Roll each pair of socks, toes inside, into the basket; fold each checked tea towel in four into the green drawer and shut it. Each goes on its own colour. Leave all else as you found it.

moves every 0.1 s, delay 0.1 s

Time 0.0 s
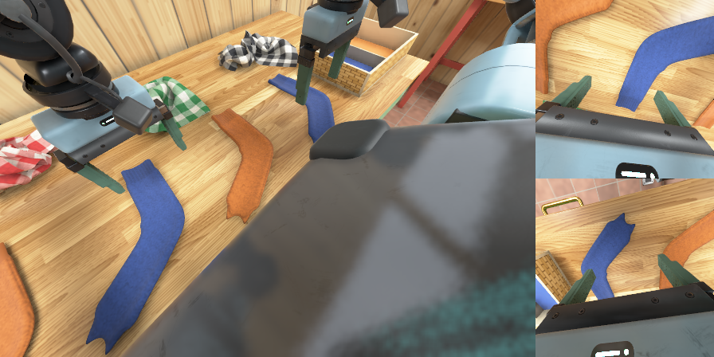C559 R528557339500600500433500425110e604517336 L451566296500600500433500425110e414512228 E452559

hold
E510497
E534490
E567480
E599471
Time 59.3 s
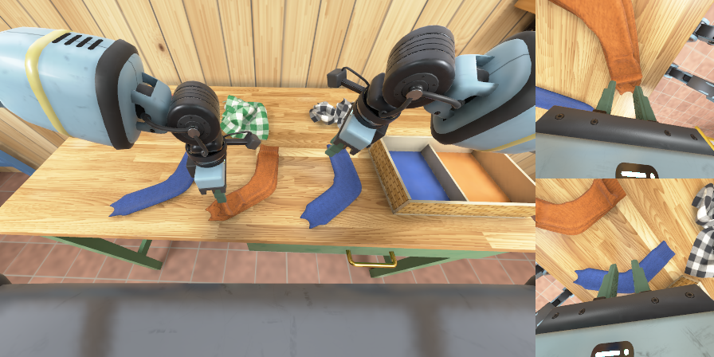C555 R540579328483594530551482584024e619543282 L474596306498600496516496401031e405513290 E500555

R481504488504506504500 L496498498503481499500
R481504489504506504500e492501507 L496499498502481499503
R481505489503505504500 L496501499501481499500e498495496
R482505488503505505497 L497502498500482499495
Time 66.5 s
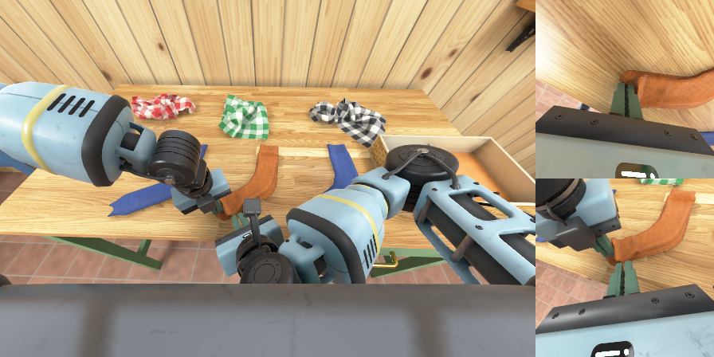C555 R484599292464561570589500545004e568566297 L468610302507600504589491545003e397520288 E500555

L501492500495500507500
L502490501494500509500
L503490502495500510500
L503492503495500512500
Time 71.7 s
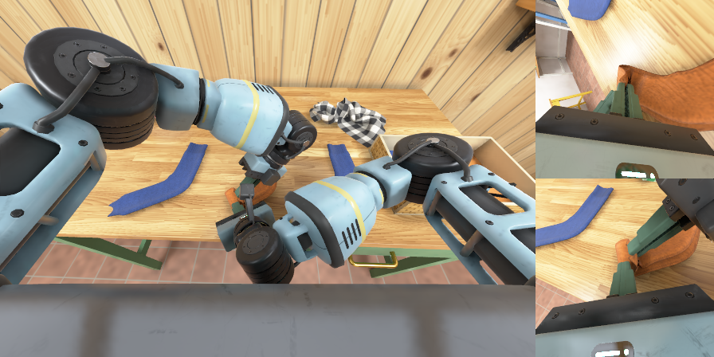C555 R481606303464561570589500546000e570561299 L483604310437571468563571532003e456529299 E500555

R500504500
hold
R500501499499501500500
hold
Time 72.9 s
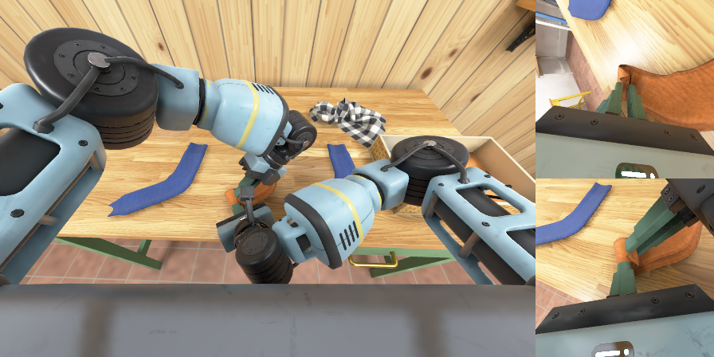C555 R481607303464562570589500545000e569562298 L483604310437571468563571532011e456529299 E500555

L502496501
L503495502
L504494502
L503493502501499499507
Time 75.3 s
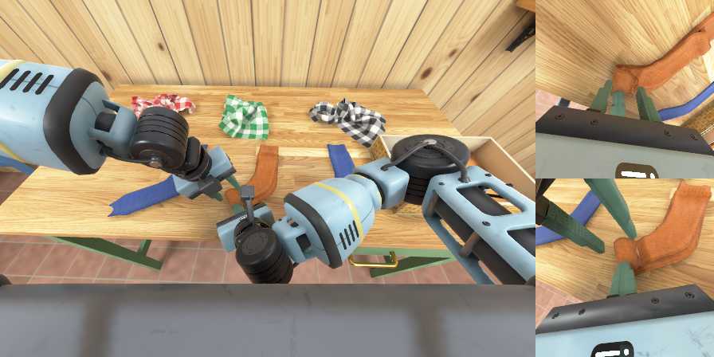C555 R481608303464562570589500545000e569562299 L477599309530594516584466543044e391518283 E500555

L497500499504500492500
L499500499501500497500
hold
hold
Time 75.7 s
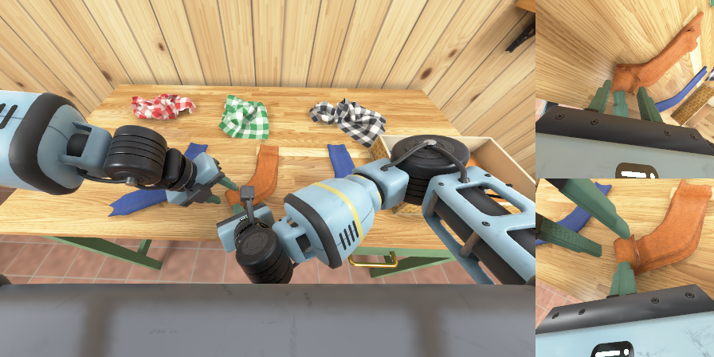C555 R481608303464562570589500545000e569562299 L476599308542588521578453540046e383523278 E500555

hold
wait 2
L500501501500500501504
L501503501499500503500
L502505501497500505500
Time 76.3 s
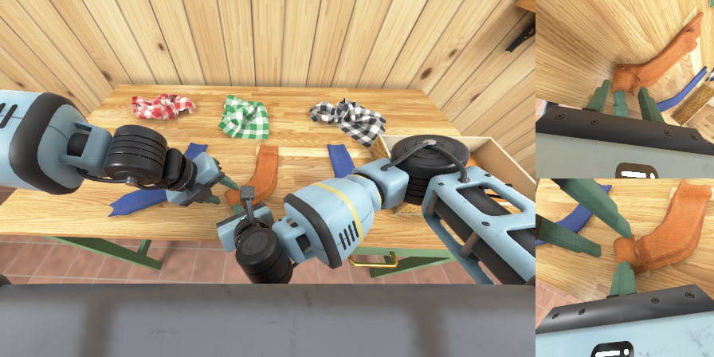C555 R481608303464562570589500545000e569562299 L476599308541589521579454541050e384523278 E500555

L502505501497500505500
L501505501497501505497
L500506501498501505500
L501506501498500504500
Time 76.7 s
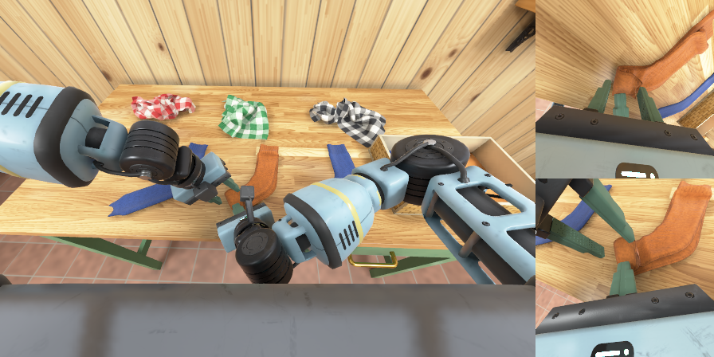C555 R481608303464562570589500545000e569562299 L476602308534592517582462542047e388521282 E500555

L502506501498499503500
L502506501499500503500
L502506501499500503500
L502505501499500503503
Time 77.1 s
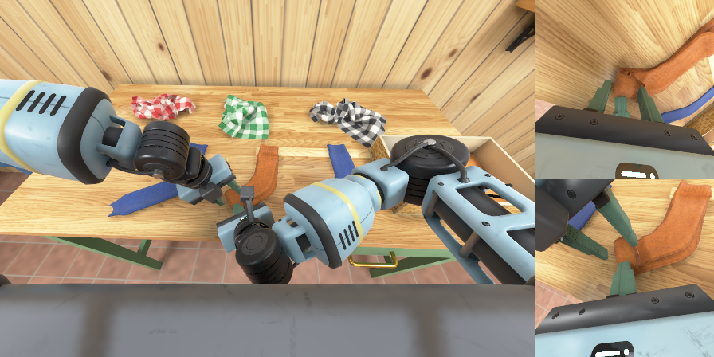C555 R481608303464562570589500545000e569562299 L477604309529594515584467543047e392521285 E500555

L502505501498500503500
L502506501498500503495
L502505501
L501505501500500501500
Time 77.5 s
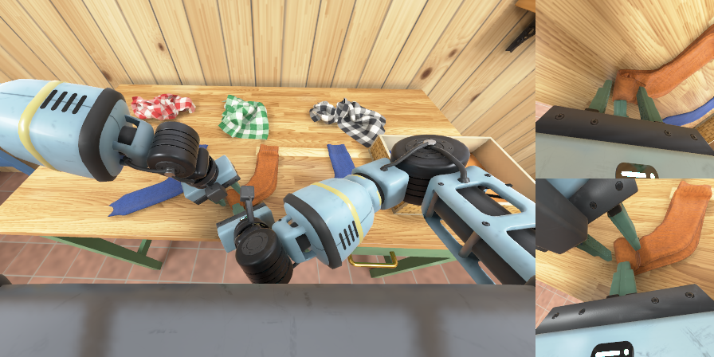C555 R481608303464562570589500545000e569562299 L478607309525596513585472544045e395522287 E500555

L501504501500500501500
L501504501499500501500
L501504501499500501500
L501504500e505498502
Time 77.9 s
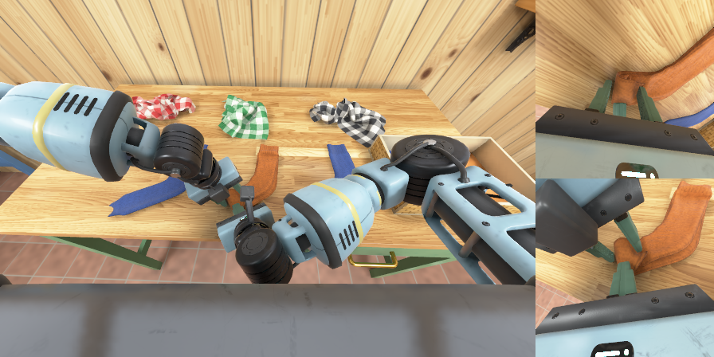C555 R481608303464562570589500545000e569562299 L479608310524596512586473544045e397522288 E500555

L500502500500500501500
L500500500
hold
hold
hold
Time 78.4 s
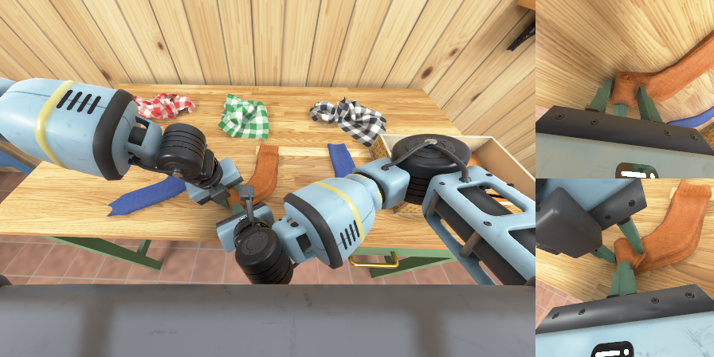C555 R481607303464562570589500545000e569561299 L479608309523597512586474544045e399521289 E500555

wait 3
L500500500499500501497
L501500500499500501490
L501500500499500502496
R500500500 L500500500499500502500
R500499499 L501500500499500502497
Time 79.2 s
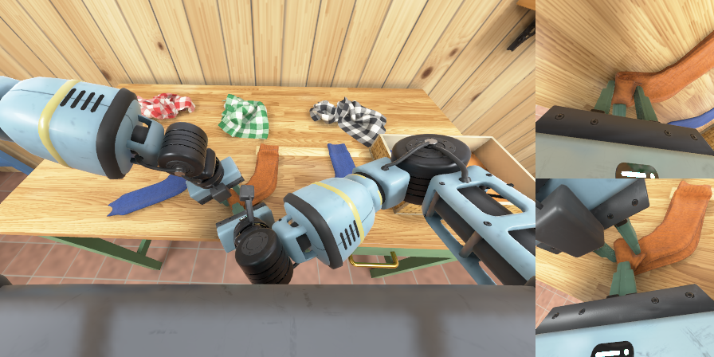C555 R481607303464562570589500545000e569561299 L479608309521597511586476544036e400521289 E500555

R501497497 L501500500498500503500
R501496497 L501500500498500503497
R502496498 L501499501499500503495
R502496498 L501499501499500502500
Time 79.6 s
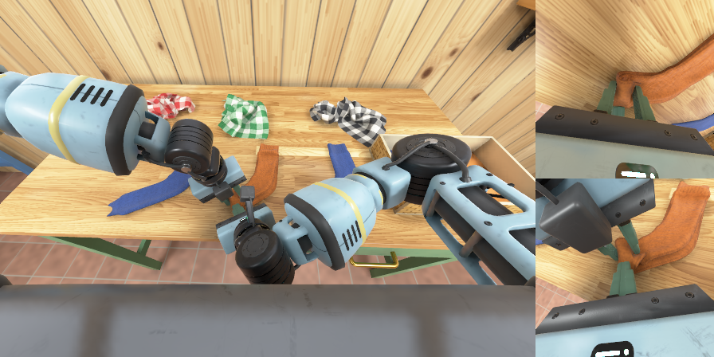C555 R481606302464562570589500545000e569561299 L479608309518598509587480545030e402520290 E500555

R502495498501500500500 L501499500499500502496
R503495497 L500499500498500504500
R505495496 L501498501498500505497
R506494496 L502498501498500505500
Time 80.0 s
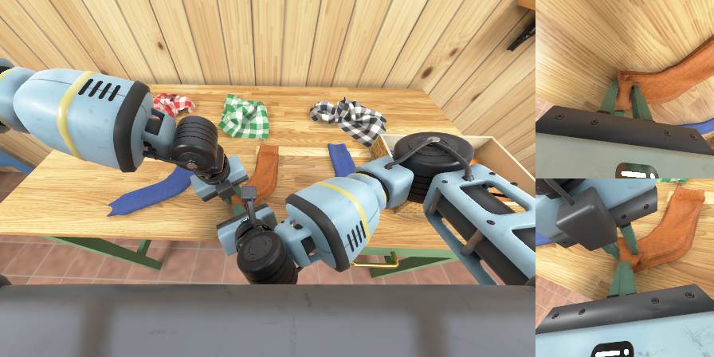C555 R483604301464561571589500545000e570560299 L479608310513599507588485545024e405519291 E500555

R506494496 L501499501497500504496
R506495496 L500499500497500504500
R506495495 L499499499498500505496
R506495495e502491502 L500499500498500505500
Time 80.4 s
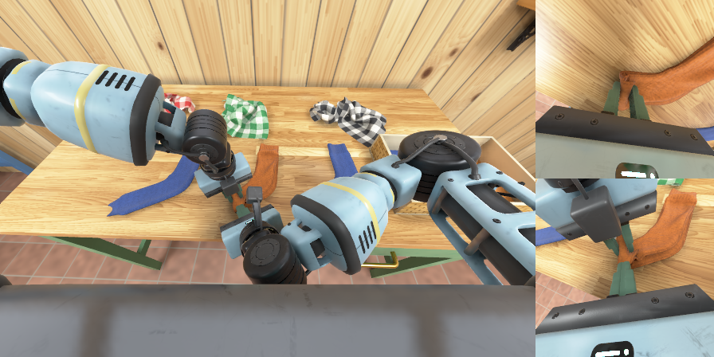C555 R485601299464561571589500545000e571559299 L480607310507600503589493545017e409518293 E500555

R506496496e500487502 L501499500498500504497
R503498497 L500499500498500503500
R501500499
hold
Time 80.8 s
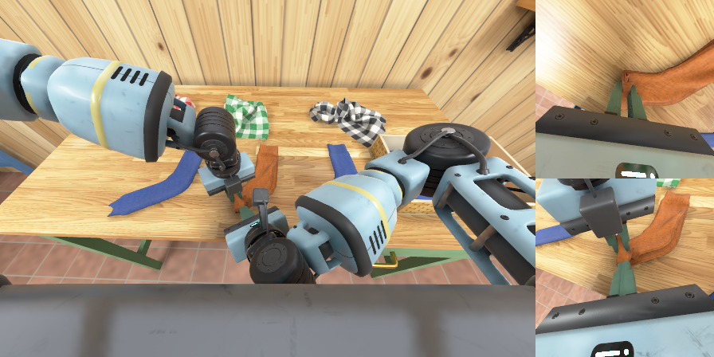C555 R487600297464561571589500545000e572556300 L480607310501600500589500546011e413518294 E500555

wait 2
L500500500500500500504
hold
L500499500
L500499500500500500496
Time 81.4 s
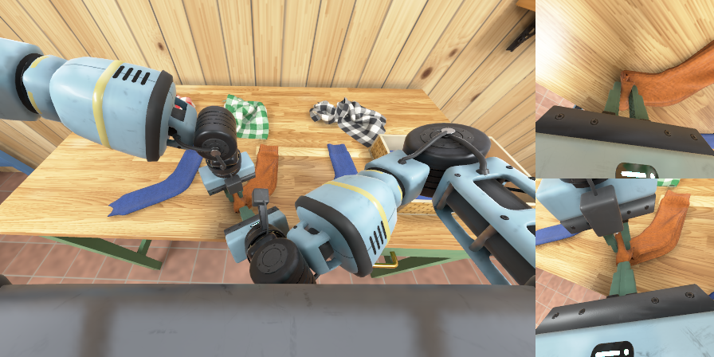C555 R487600297464561571589500545000e572557299 L480607310500600500589500546015e413518294 E500555

hold
hold
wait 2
L500500500500500500497
hold
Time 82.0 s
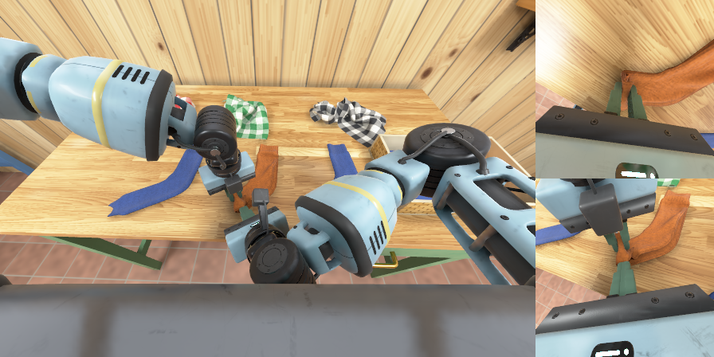C555 R487600297464561571589500545000e572557299 L480607310500600500589500546012e413518294 E500555

L500499500501500500500
L500498500500500501500
L501498501498500505500
L502498501496500509496
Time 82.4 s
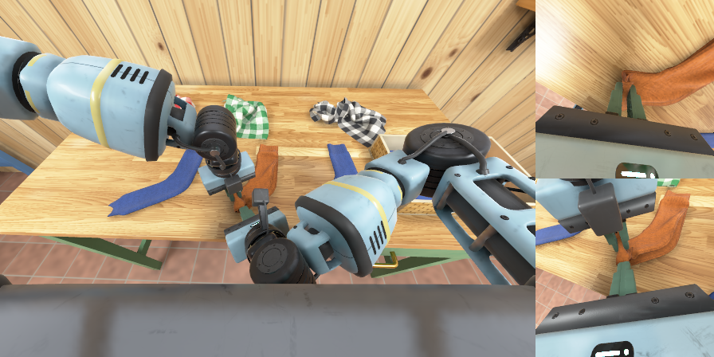C555 R487600297464561571589500545000e572557300 L480606310500600500589500546010e413517294 E500555

L503497501494500511500
L503496501493500512500
L500500500500500499500
hold
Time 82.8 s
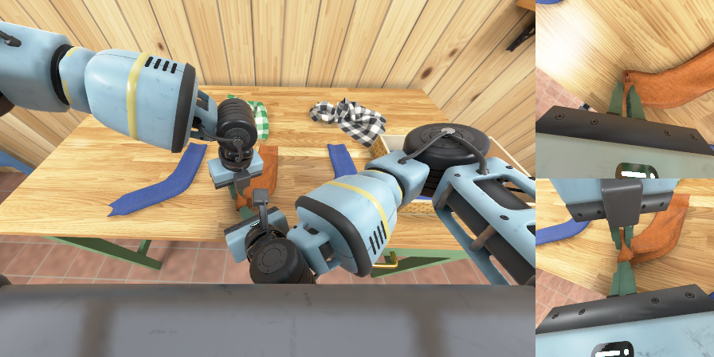C555 R487600297465561571589500545000e572557299 L481605310485598492588518545008e423517297 E500555

L497501499502500497500
L500500500500500500504
hold
L500500500500500500497
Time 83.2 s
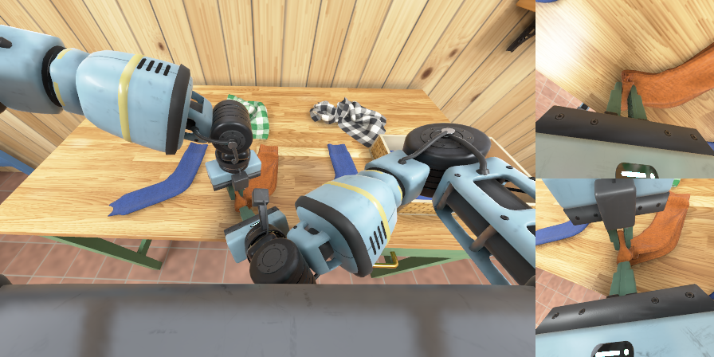C555 R487600297464561571589500545000e572557299 L480605310490599495588512545012e419517296 E500555

L500500500
L500500500500500500497
hold
hold
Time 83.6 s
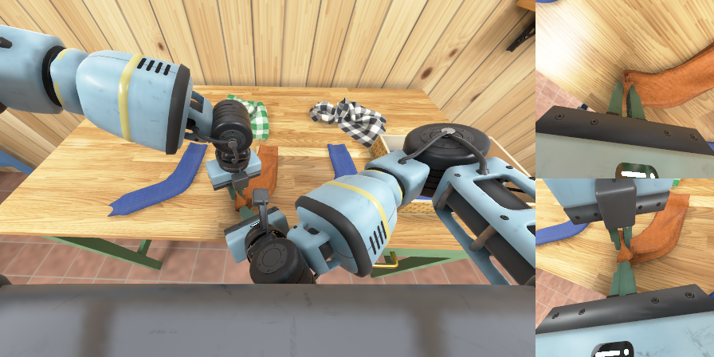C555 R487600297464561571589500545000e572557299 L481605310490599494588512545009e419517296 E500555

hold
L502499501498500506500
L503498502495500511500
L504497502493500513500
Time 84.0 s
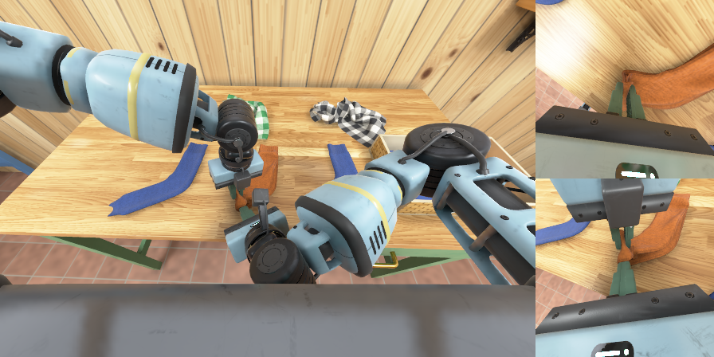C555 R487600297465561571589500545000e572557300 L481605311484598492588518545009e422517297 E500555

L503497502493500513500
L503498502494500513500
L503499502494500513500
L504499502493500513500
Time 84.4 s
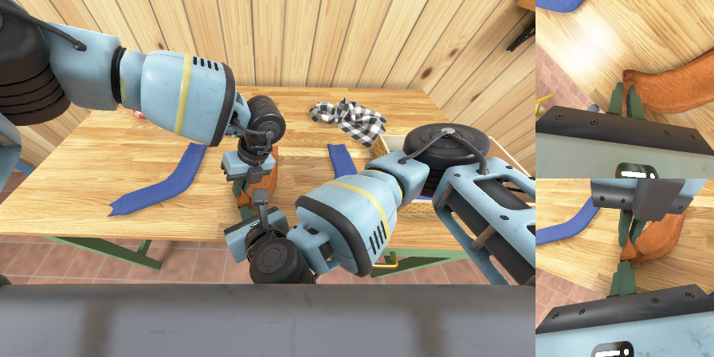C555 R487600297465561571589500545000e572557300 L482604311466592483582538542008e434519299 E500555

L503500502493500513500
L503501502494501513500
L504501501494501513500
L503501501494500513500
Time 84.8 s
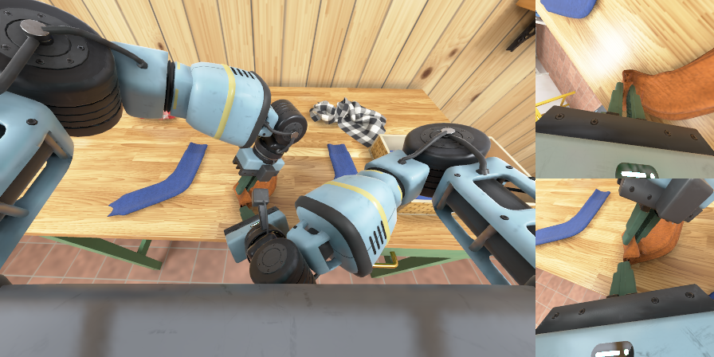C555 R487600297465561571589500545000e572557299 L484604312449582474573557537008e447524300 E500555

L502502500494500513500
L501504500493500513500
L501504500494500512500
L501502500497500507500
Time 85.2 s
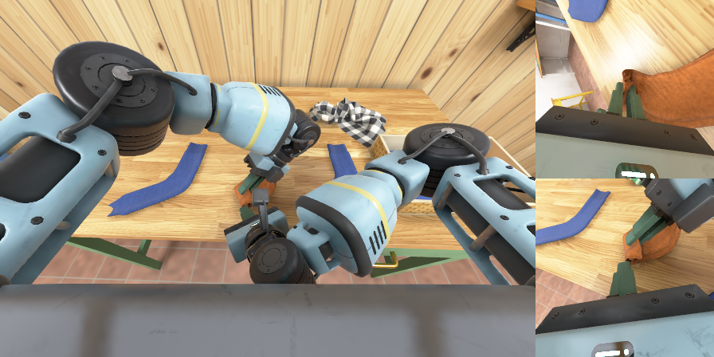C555 R487600297465561571589500545000e572557300 L485605313434568466560574531008e459531299 E500555

hold
hold
R501499505
R502499511
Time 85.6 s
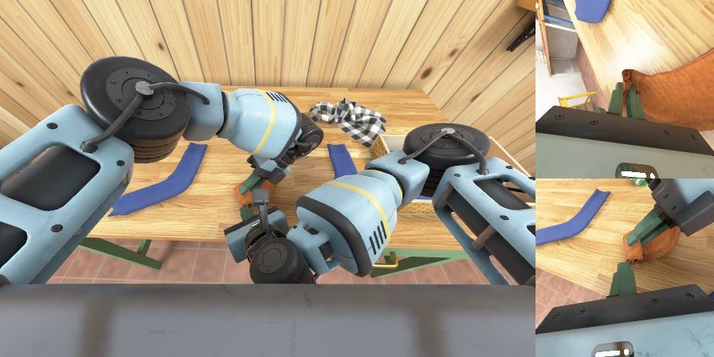C555 R487600297464561570589500545000e572557300 L485605312432565465557576530008e463534298 E500555

R502499514
R502499514
R501499514
R501498513
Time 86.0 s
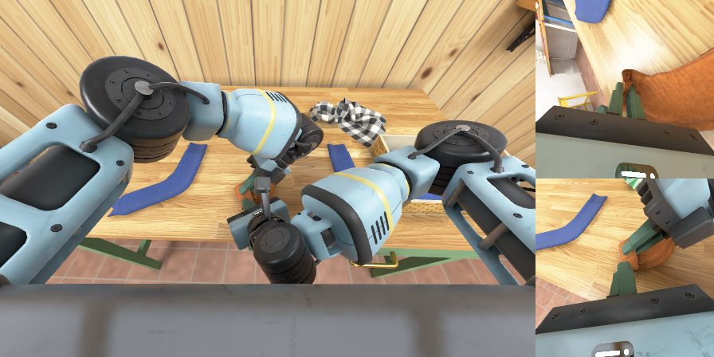C555 R488600303465561571589500545000e576555299 L485605313432565466557576530008e463534298 E500555

R501499508
hold
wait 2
R500501500
R500503501
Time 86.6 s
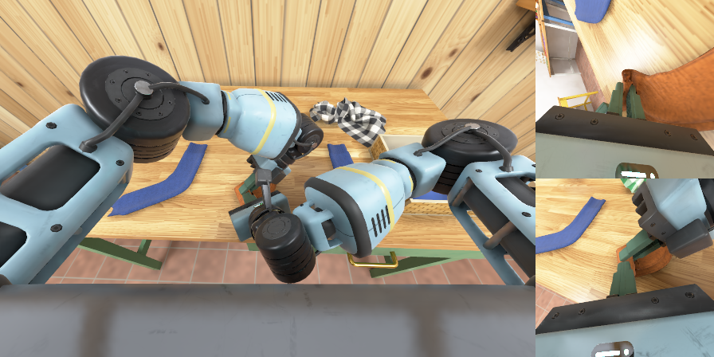C555 R489599306464561571589500545000e578554299 L485605313432565466557576530008e463534298 E500555

R500505502
R500506502e500499500
R500506502
R499505501
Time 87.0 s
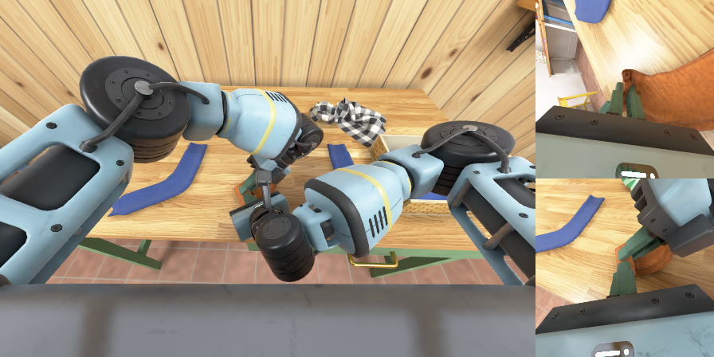C555 R489601307465561570589500545000e578555299 L485605313432565466557576530008e463534298 E500555

R500506500499499500500
R500506500
R500506501
R499506500
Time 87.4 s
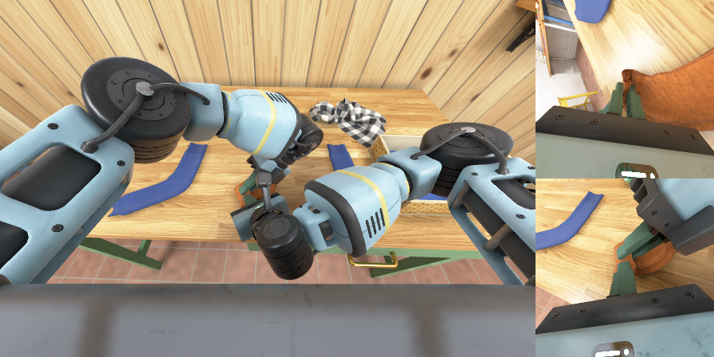C555 R488604307464562570589500546000e578556299 L485606313432565466557576530008e463534298 E500555

R499506500
R500506501
hold
L500500500
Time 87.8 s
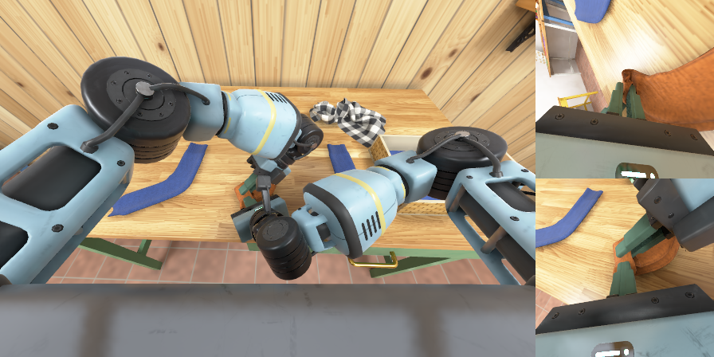C555 R488606307464562570589500546000e578558299 L485606313432565466557576530008e463534298 E500555

R500500500
hold
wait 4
R500501500 L500500500500500500505
L500499500
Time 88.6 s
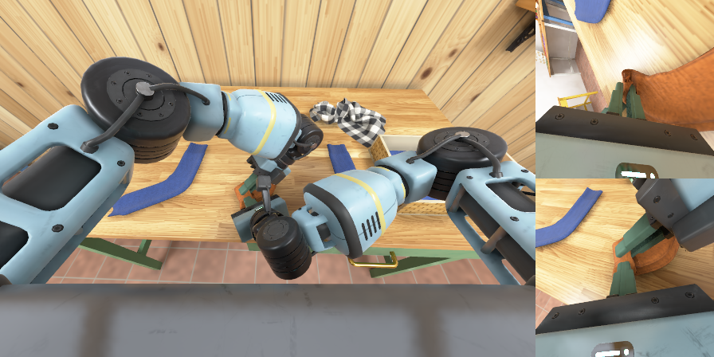C555 R488606307464562570589500546000e578558299 L485606313432565466557576530008e463534298 E500555

L501499500
L501498500
L502497501
L504496502
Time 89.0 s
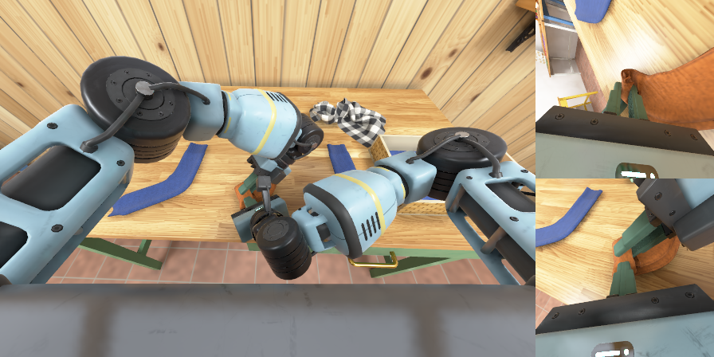C555 R488606307464562570589500546000e578558299 L485605313432565466557576530013e463534298 E500555

L506495503500500500504
L506493503
L506493503500500500497e502503499
L505493503e500505500
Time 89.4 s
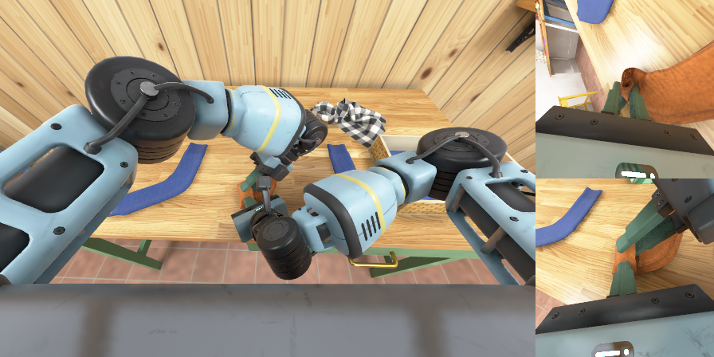C555 R488606307464562570589500546000e578558298 L487603314432565466557576530017e465534297 E500555

L503494502501500497506e494498502
L501494501504500492500e482487504
L499494500507500487508
L498495500508500485500
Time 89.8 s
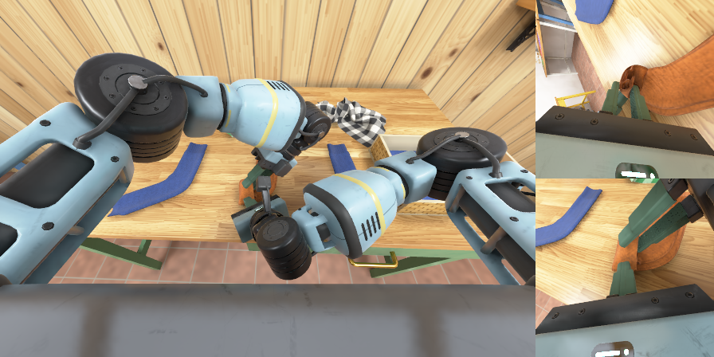C555 R488606307464562570589500546000e578558298 L489600314436569468562572532021e462533298 E500555

L498496500508500484506
L498495500508500483500
L498495499508500483506
L498496499507500484500
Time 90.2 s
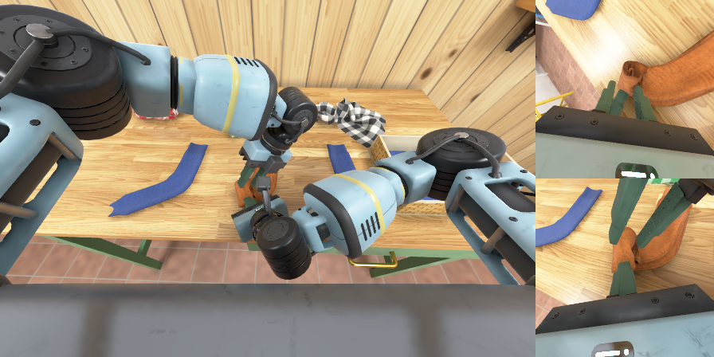C555 R488607307464562570589500546000e578558298 L488598314454586478577551539033e446524300 E500555

L498497499507500484504
L497498499508500484500
L496500499508500484500
L497501498508500484500
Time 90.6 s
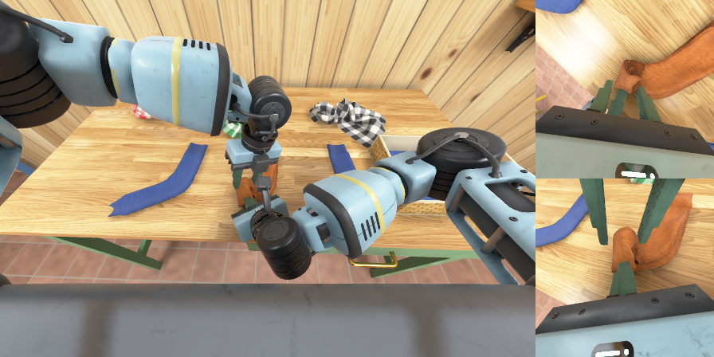C555 R488607307464562570589500546000e578558298 L487597314476597489586526544043e430519299 E500555

L497503498508500484504
L497504499508500484500
L497505498508499484500e464504489
L497505498508500484500e466505488
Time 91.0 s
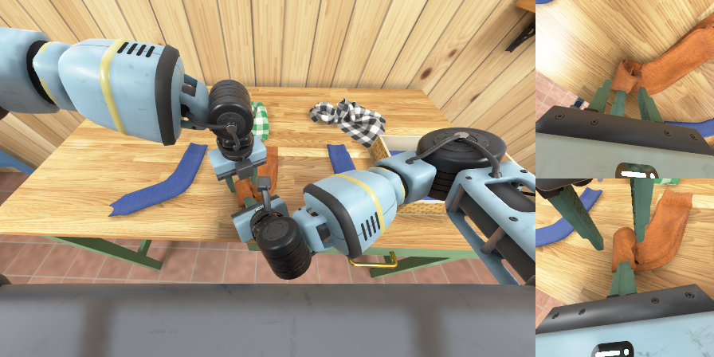C555 R488607307464562570589500546000e578558299 L486598313501600501589499545047e414520295 E500555

L496503498508500484503e466508487
L496502498508500484500
L496502498506500487500
L498502499503500493500
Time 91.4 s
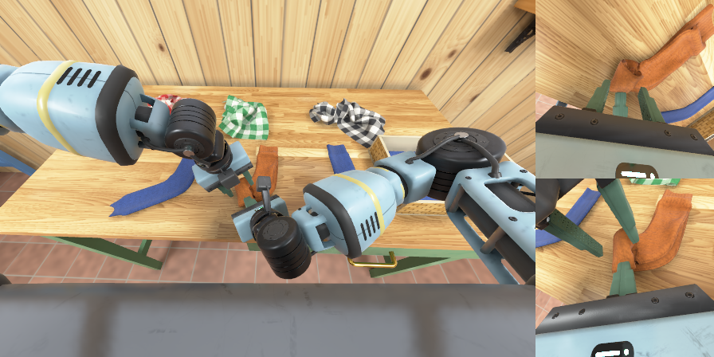C555 R488607308464562570589500546000e578558299 L484600313525596513585472544050e399524290 E500555

L500500500
hold
hold
L499501501502502496500
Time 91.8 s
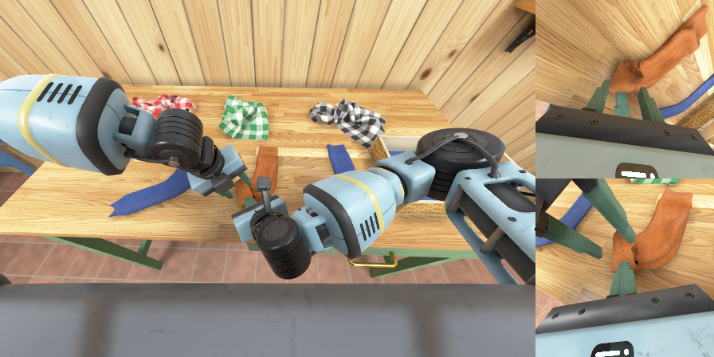C555 R488607307464562570589500546000e578558298 L483601312530594516584466543050e395525288 E500555

L499502503504504491507
L498504504505505489500
L499504503505505490500
L500505503503503493500
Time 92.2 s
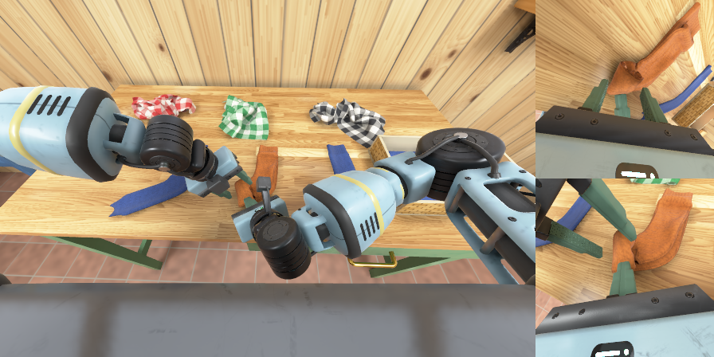C555 R488607307464562570589500546000e578558299 L483601313541589519581455537057e390530285 E500555

L501506503
L502507502501500498500
L502506501501500498500
L502505501501500498500
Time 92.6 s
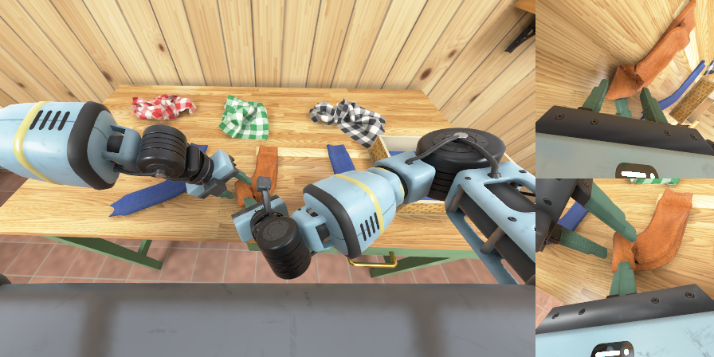C555 R488607307464562570589500546000e578558298 L483604314548586520579448533057e387533283 E500555

L502505502
L501505501498500503500e508495506
L501504500496500508500
L501503500496500511500
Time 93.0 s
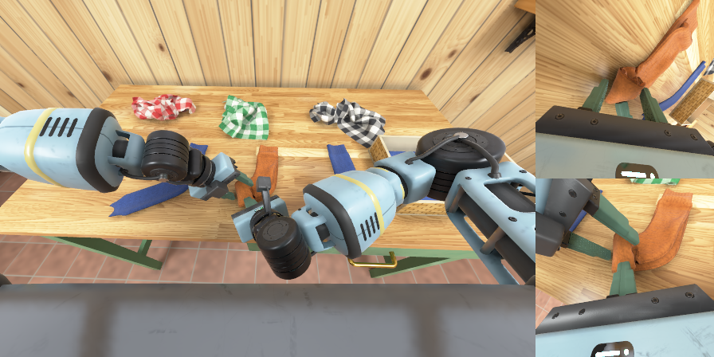C555 R488607307464562570589500546000e578558298 L484606315548586520579448533057e388533284 E500555

L501502501496500511494
L501504500495500511500
L501504500495500511500
L501503500496500510500
